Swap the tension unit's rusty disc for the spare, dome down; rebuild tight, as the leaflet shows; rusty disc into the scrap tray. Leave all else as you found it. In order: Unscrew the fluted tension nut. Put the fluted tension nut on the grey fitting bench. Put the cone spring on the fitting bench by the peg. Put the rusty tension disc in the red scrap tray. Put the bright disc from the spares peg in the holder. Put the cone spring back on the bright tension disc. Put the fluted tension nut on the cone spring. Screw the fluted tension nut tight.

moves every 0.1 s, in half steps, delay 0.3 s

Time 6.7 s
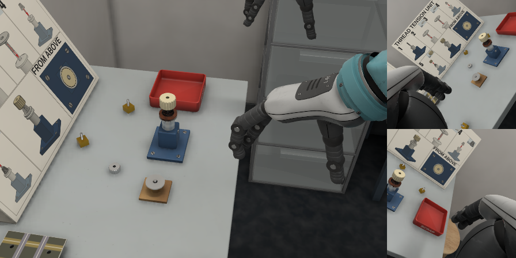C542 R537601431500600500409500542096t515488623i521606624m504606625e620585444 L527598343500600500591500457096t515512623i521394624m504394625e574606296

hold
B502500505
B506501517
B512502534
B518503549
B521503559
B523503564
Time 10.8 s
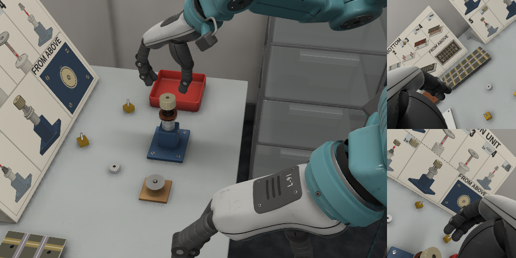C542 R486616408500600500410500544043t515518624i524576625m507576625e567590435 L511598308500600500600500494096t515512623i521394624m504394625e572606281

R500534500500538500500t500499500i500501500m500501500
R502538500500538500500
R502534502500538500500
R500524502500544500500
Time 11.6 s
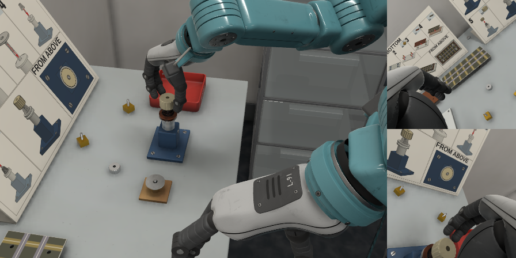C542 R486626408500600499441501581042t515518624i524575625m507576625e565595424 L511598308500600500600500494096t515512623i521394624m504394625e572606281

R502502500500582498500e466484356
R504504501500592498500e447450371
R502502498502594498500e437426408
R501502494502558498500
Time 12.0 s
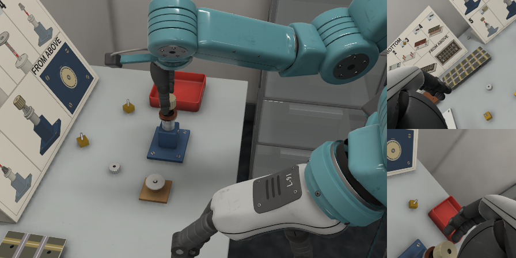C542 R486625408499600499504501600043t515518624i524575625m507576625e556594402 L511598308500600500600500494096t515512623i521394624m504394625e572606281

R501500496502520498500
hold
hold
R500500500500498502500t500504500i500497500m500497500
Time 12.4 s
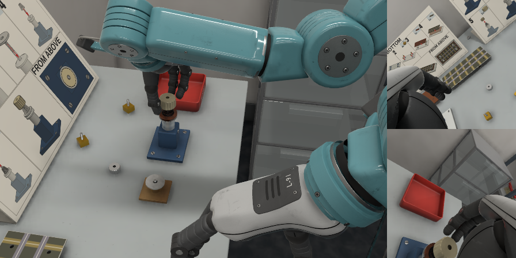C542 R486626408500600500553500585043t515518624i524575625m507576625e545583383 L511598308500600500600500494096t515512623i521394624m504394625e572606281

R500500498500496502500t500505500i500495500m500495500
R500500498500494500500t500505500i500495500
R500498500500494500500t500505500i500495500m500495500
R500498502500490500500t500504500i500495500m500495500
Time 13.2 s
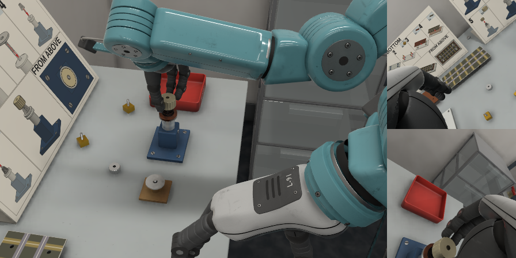C542 R486625408500600500547500588027t515526625i524567625m507568625e546584382 L511598308500600500600500494096t515512623i521394624m504394625e572606281

R500502498500386500500t500513496i499495498m500494497
R502504498500386498500t500521493i498491497m499490497e571536595
R502502500500386500500t500523492i498490497m499489496
R502502502498386500500i499490497
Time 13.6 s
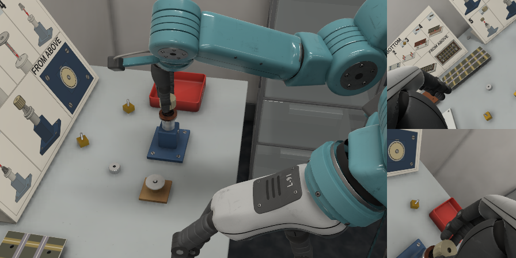C542 R486625408500600500472500596023t517528625i524564625m507566625e561598401 L511598308500600500600500494096t515512623i521394624m504394625e572606281

R501500504498386500500m500489496
R501500504498388500500t499521493
R501500504500388500500
R499502506498386500500
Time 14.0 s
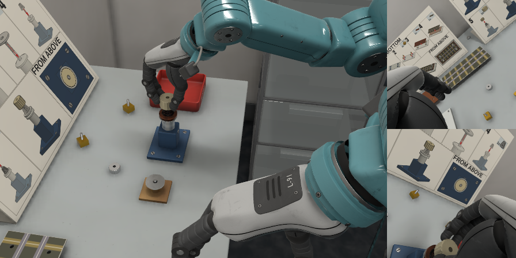C542 R486626407500600500410500543020t517529624i524563625m506566625e573600421 L511598308500600500600500494096t515512623i521394624m504394625e572606281

R499502506498386500500
R497502508498388500500
R497502508498388500500
R495500505498388500500
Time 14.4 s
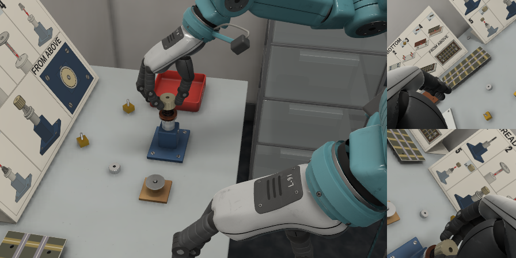C542 R487626408501600501404501472020t517529624i524562624m506566625e576594436 L511598308500600500600500494096t515512623i521394624m504394625e572606281

R495500503498388500500
R493500503498388500500t498522492
R492500501498386500500
R492500499500386500500
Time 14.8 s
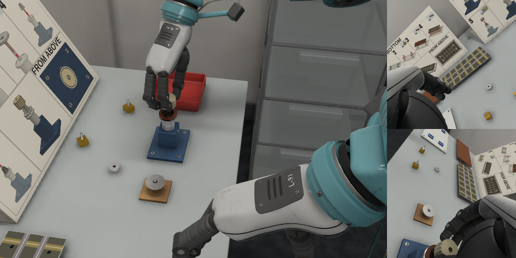C542 R487626408501600501456501410020t517529624i524562624m506566625e566583443 L511598308500600500600500494096t515512623i521394624m504394625e572606281

R494498497500394500500
R495498495500434500500
R495498495500474500500
Rt496522493i498492498
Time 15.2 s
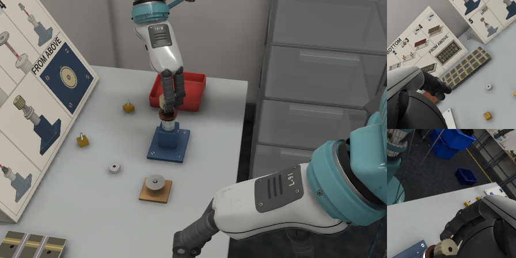C542 R487626409500600500536500407020t517529624i524562624m506566625e546572432 L511598308500600500600500494096t515512623i521394624m504394625e572606281

hold
R498500500
hold
R498500498
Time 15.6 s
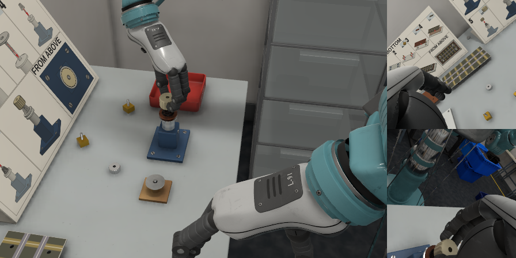C542 R487625409501600500555500416020t517529624i524562625m506566625e538566424 L511598308500600500600500494096t515512623i521394624m504394625e572606281

hold
Rt498519494i499494498m500490497
R495500495500502500500t499508498i499497499m500496499
R493500493500506500500t501500500i500501500m500501500
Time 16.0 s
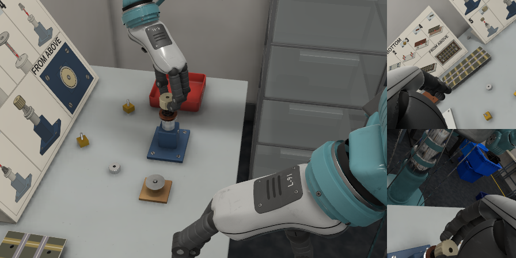C542 R487625409500600500555500416020t515529624i524562625m506566625e539566425 L511598308500600500600500494096t515512623i521394624m504394625e572606281

R493500493500512502500t500499500i500501500
R495500495500522502500t499499500i500502500m500502500
R497500495500554500500t498499500i500502500m500502500
R496500497500590500500t499496500i500504500m500505500
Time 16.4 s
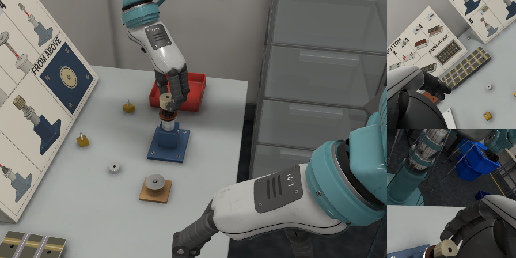C542 R487625409501600501552500415023t517527625i524563625m506567625e539566425 L511598308500600500600500494096t515512623i521394624m504394625e572606281

R500500500498608502500t498493499i500508500m500506500
R502500502498612502500m500504500
R500500502498614500500t500497500
R498500500498614500500
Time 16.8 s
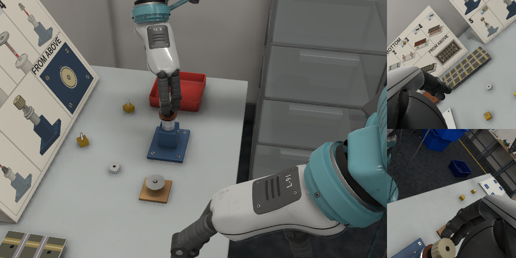C542 R486626408500600501508501400031t515523625i524567625m506571625e548574433 L511598308500600500600500494096t515512623i521394624m504394625e572606281

R500500500500614502500t500501500
R500500500500614502500t500501500
R498500500500614502500
R498500500500614502500
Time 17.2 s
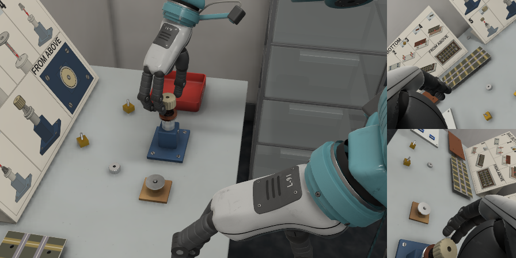C542 R487626408501600501431501427040t515519624i524573625m506574625e567583443 L511598308500600500600500494096t515512623i521394624m504394625e572606281

R498500500500614502500
R500498502500614500500
R500500502502614498500
R498500500502614498500
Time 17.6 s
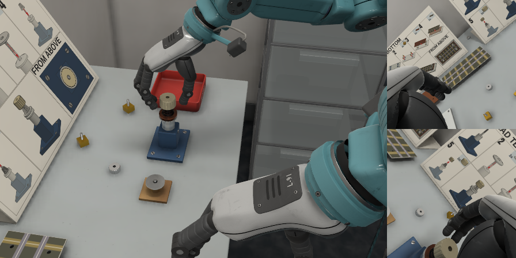C542 R487626408500600499401500512039t515520624i524573625m506574625e576595434 L511598308500600500600500494096t515512623i521394624m504394625e572606281

R500502498502614498500
R500502498502614498500
R500500498502614498500
R498498500502614498500e427458390
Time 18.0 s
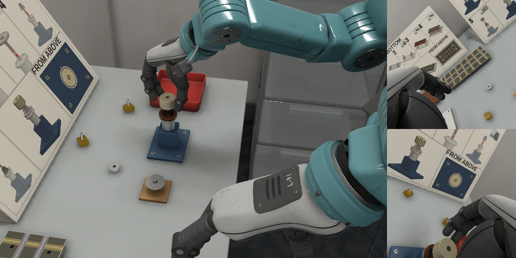C542 R486626408499600499442501582039t515520624i524573625m506574625e567599413 L511598308500600500600500494096t515512623i521394624m504394625e572606281

R498498500500614498500e426438376
R503500496501610496500e424418390
R506502489501574496500
R504502489501530496500e476468476
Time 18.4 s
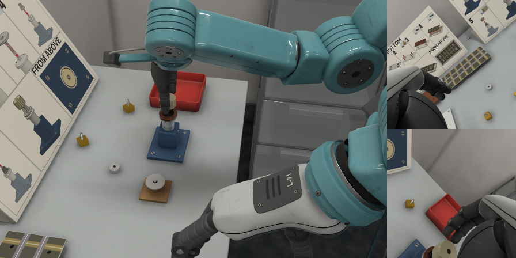C542 R486625409498600499523501597039t515520624i524573625m506574625e552591390 L511598308500600500600500494096t515512623i521394624m504394625e572606281

R501500496
hold
Rt500502500i499499500m500499500
R500500498500498500500t500505500i499496500m500495500
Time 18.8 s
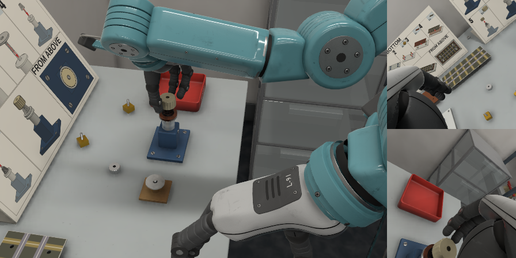C542 R486626408500600500554500584039t515520624i524573625m506574625e545583382 L511598308500600500600500494096t515512623i521394624m504394625e572606281

R500500498500496500500t500505500i500496500
R500500498500488500500t500505500i500496500m500495500
R500500500500478500500t500504500i500496500m500495500e514520511
R500500502500448500500t500504500i500496500m500495500e538548537
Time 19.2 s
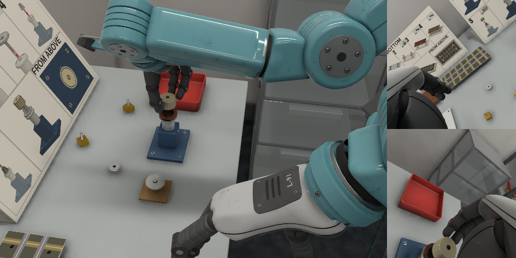C542 R486626408500600500553500585032t515524624i524570625m506570625e546583381 L511598308500600500600500494096t515512623i521394624m504394625e572606281

R500498502500414500500t500504500i500501500m501500500e560568575
R500500498500392500500t500504499i500499500m500499499e571568595
R500504498500386498500t501510497i499496499m500496498
R500502498498386498500t501515495i499493498m500492497e570538587
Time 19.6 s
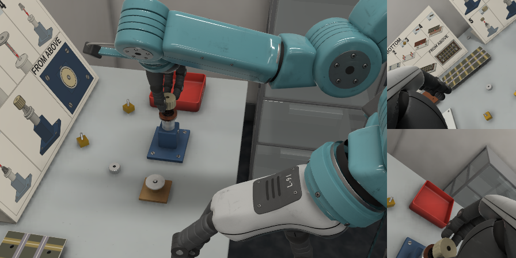C542 R486625408500600500527500596025t515526625i524567625m506566626e550588385 L511598308500600500600500494096t515512623i521394624m504394625e572606281

R500500500498386500500e564522602
R498500502498386500500i499493498m500491497
R498500502498388500500
R498500500498388500500e539476604
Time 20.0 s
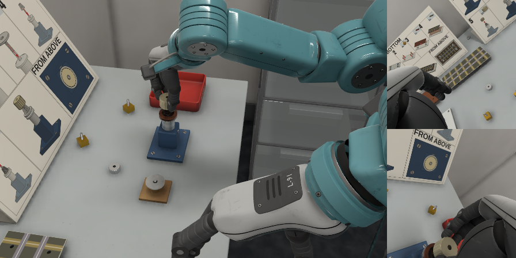C542 R487626408500600501438500579023t516529624i524566625m506567625e568601409 L511598308500600500600500494096t515512623i521394624m504394625e572606281

R498500500498388502500i500495499
R500500500498388500500
R500500500496388499500
R498500500496388499500
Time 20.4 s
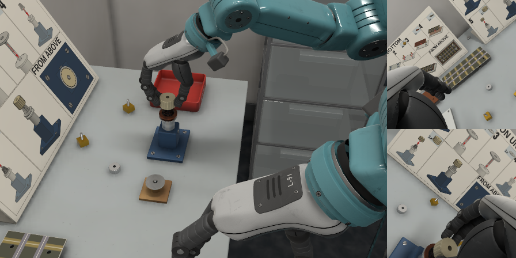C542 R487626408500600501400500507022t515528624i523565625m506566625e576596431 L511598308500600500600500494096t515512623i521394624m504394625e572606281

R500498500498388500500e453456524
R500498500498386500500
R498498498498386500500
R499498496498386500500
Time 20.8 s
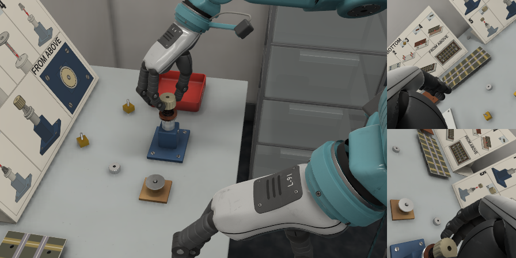C542 R487626408500600501420501439022t516528624i524565625m506565625e573588442 L511598308500600500600500494096t515512623i521394624m504394625e572606281

R499498496498386500500
R499498496500386500500
R499500496502388500500
R499498496502424498500t499515496m500494498
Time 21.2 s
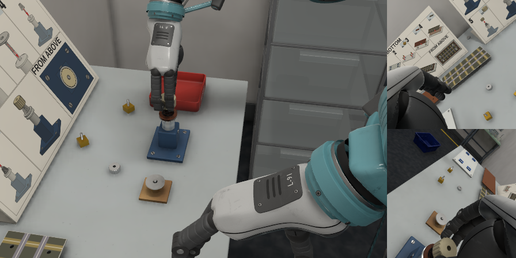C542 R486625409500600500491500400022t516528624i524565625m506565625e558579439 L511598308500600500600500494096t515512623i521394624m504394625e572606281

R501498496500468498500
R501498496
hold
Rt499513497i499496499m500495498
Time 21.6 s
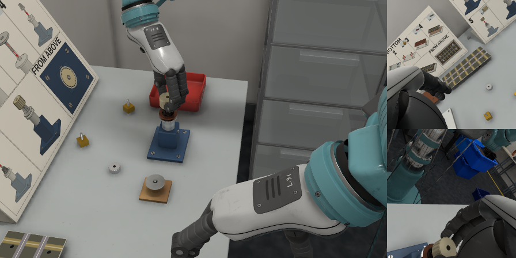C542 R486625408500600500553500415022t517528624i524565625m507565625e539567425 L511598308500600500600500494096t515512623i521394624m504394625e572606281

Rt500505499i500498500m500498499
R501498496502504500500t500499500i500501500m500501500
R499500496502510500500i500501500m500501500
R499500496500520500500t500499500i500502500m500502500
R501502496500552500500t500499500i500503500m500503500
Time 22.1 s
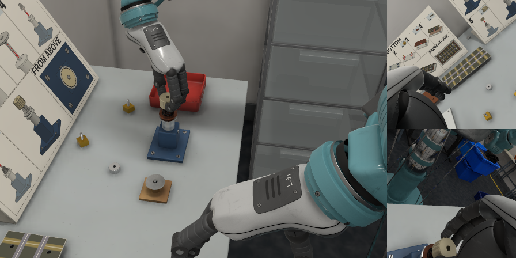C542 R486625408500600499554500416023t516527624i524565625m507565625e538566424 L511598308500600500600500494096t515512623i521394624m504394625e572606281

R500502498500588500500t500497500i500505500m500505500e577552570
R504502503500608500500t499495499i500506500m500506500
R504500501498614500500
R502500500498614500500t499498500
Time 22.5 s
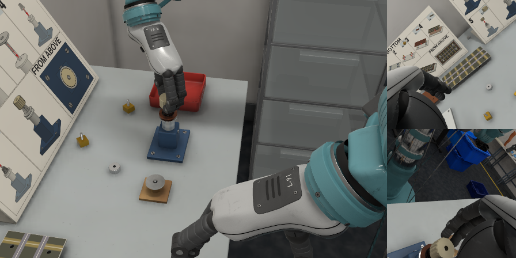C542 R486625408500600500536500407029t517524624i524567625m507568625e543570429 L511598308500600500600500494096t515512623i521394624m504394625e572606281

R500500502500614500500i499501500
R500500502500614502500
R500500498500614502500e558540494
R500500498500612502500
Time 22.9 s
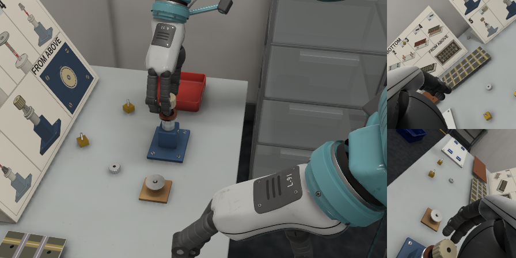C542 R487626408501600501448501414039t515519624i524573625m507573625e567582444 L511598308500600500600500494096t515512623i521394624m504394625e572606281

R498500500500614502500
R498500502502614502500
R498500500502614500500
R500500500502614500500
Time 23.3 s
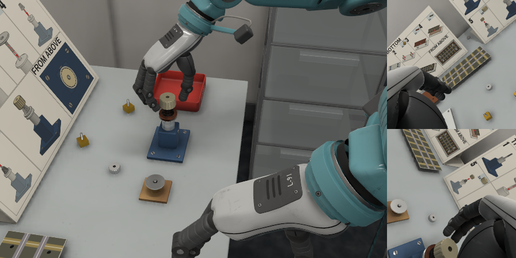C542 R487625408501600500402501480039t515520624i523573625m507573625e575591439 L511598308500600500600500494096t515512623i521394624m504394625e572606281

R500500500502614500500
R500502500502614498500
R498500498502614498500
R498500498502614498500
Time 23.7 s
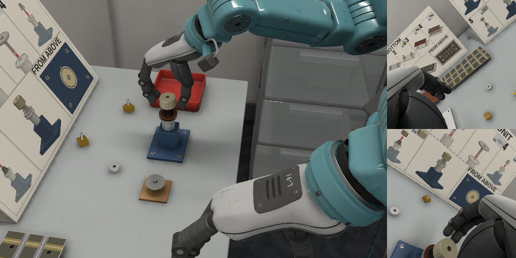C542 R487625408500600499414500551039t515520624i523573625m507573625e572598425 L511598308500600500600500494096t515512623i521394624m504394625e572606281

R500496500502614498500e431462383
R502498500500614498500e430442366
R503502494501610496500e427420384
R504504487501574496500
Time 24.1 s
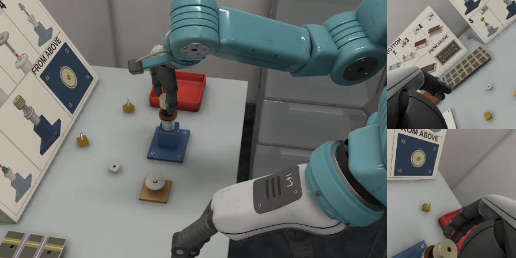C542 R486625408499600499481501598039t515520624i523573625m507573625e559597403 L511598308500600500600500494096t515512623i521394624m504394625e572606281

Re478468476
R503498496502506498500
hold
hold
